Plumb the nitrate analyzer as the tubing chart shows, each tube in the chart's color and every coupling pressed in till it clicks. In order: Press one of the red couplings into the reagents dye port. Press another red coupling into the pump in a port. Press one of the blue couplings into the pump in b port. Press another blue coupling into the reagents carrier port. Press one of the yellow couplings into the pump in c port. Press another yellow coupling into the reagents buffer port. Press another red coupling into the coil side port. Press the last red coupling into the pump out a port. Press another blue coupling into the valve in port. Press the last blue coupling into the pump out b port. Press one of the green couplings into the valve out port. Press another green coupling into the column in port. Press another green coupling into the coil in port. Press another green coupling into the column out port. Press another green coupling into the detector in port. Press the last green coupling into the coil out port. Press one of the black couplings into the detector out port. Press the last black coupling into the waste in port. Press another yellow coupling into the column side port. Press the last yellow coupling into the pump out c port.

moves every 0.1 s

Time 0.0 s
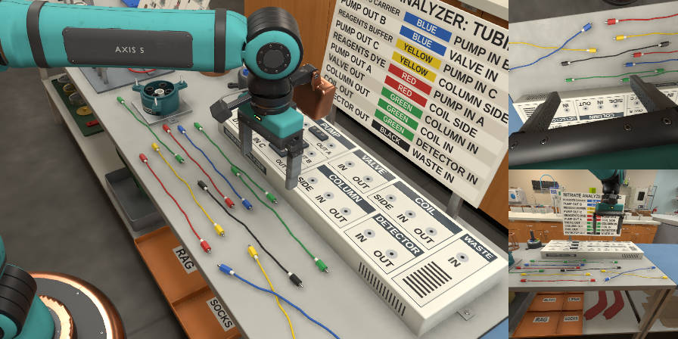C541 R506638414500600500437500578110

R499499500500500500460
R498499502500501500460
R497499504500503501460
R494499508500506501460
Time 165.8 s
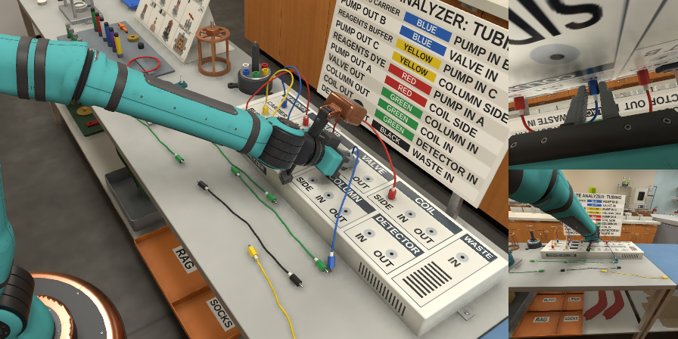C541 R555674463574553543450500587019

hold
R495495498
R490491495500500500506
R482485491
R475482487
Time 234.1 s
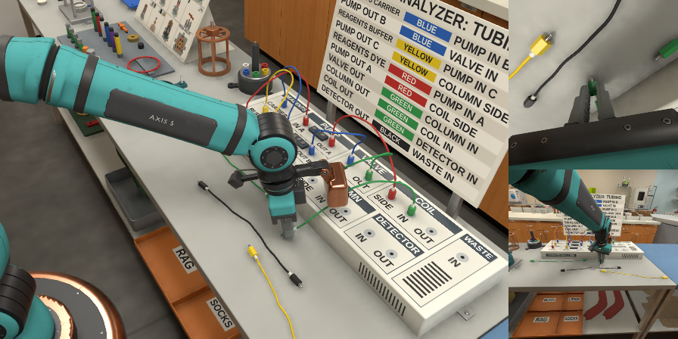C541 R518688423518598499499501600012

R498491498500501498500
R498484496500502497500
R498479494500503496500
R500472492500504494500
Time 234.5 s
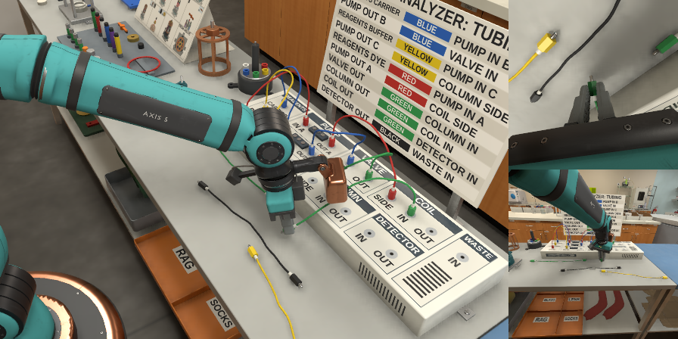C541 R518684421521598499502501600012

R502467491500505492500
R506466492499505488500
R510469494499504486500
R512474495498504484500
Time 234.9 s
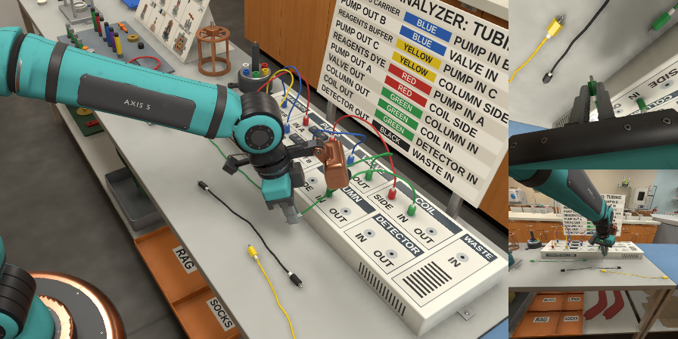C541 R520672419534594497507501600012

R514478497498504483500
R515483498498504483500
R516485500498503483500
R517490501498503483500
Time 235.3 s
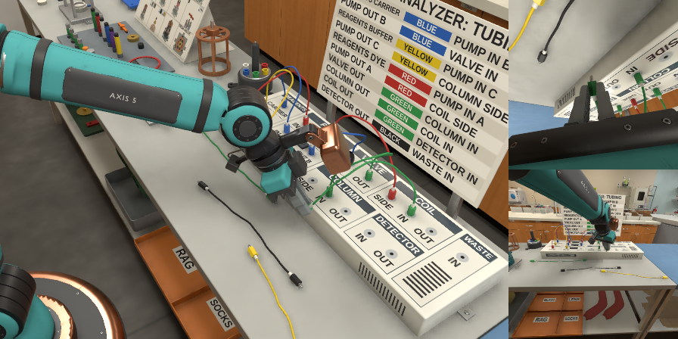C541 R526666418552585493512501599012

R519493503498503483500
R522496504498502483500
R525497506498501483500
R526497509497501483500
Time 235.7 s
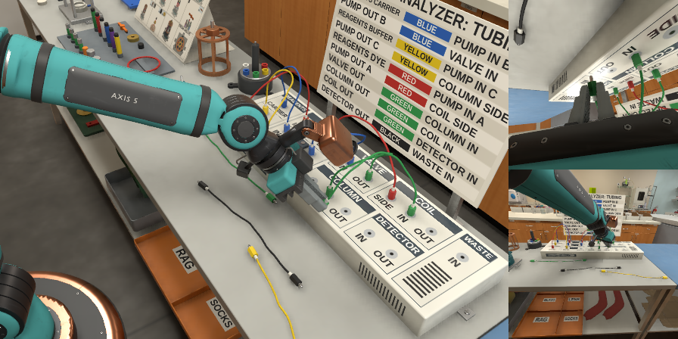C541 R534665419568572489516501599012

R525498512497501483500
R522498514498500484500
R519498513498500485500
R515502512498500488500
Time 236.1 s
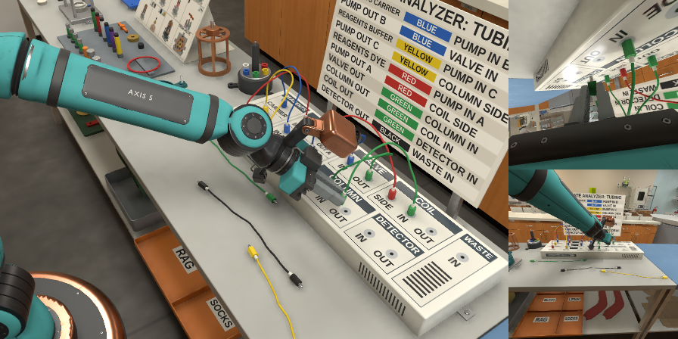C541 R543665423581557486517501599012

R512507509499500490500
R507510506499499493500
R502510503500499496500
R499507502
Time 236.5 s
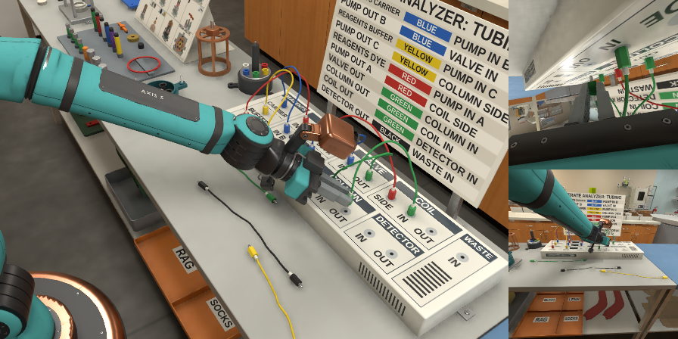C541 R547668426586549486516500599012

hold
hold
hold
R498499500499500498500
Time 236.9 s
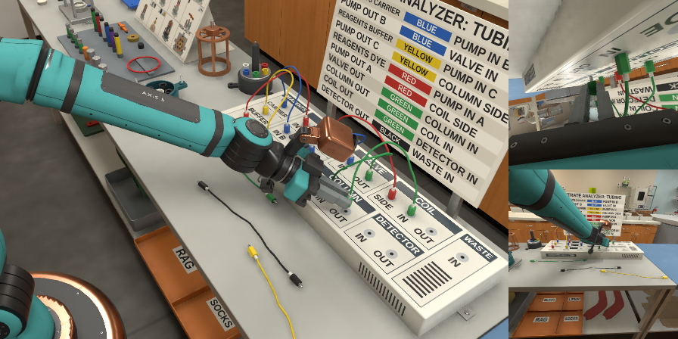C541 R547669426586549486516500599012

R498500501499500496500
R497503501
R498505500
R498506500
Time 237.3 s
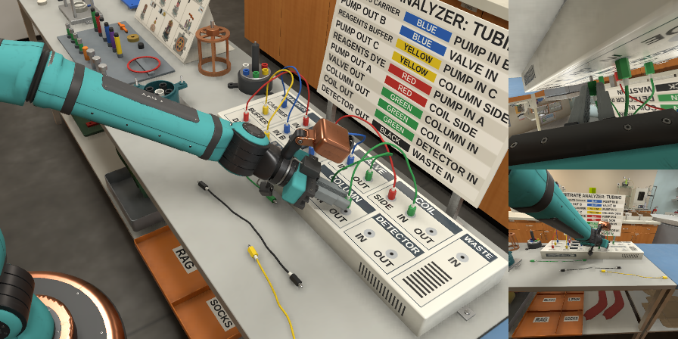C541 R546671426588545486516500599012

R498505500
R498504501
R498504500
R498505500
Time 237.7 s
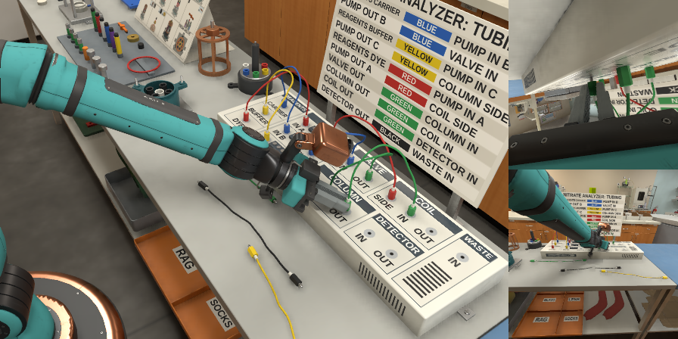C541 R546673426588545486516500599012

R498505500
R498506500
R498507500
R498508500
